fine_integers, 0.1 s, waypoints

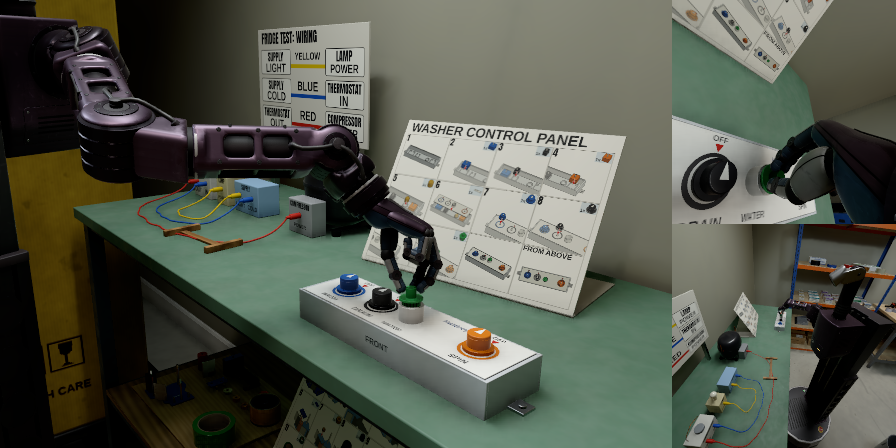R 121 -719 96, -20 -19 -96, 61 -79 3, 8, tips 13 28 105, 20 46 105, 7 53 106, -9 36 47, -18 35 43. Base. Camera -557 -1039 380, 81 52 -26, 54 -84 0
12051,-71869,9589,28441,9582,-3776,849,1272,2809,10471,1979,4564,10461,693,5273,10590,-868,3639,4676,-1832,3486,4263,0,0,0

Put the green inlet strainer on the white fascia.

11734,-71776,13354,28434,9589,-3795,2872,1272,1852,10422,2030,5927,10513,640,6129,10535,-868,3539,4976,-1832,3386,4563,6,88,3
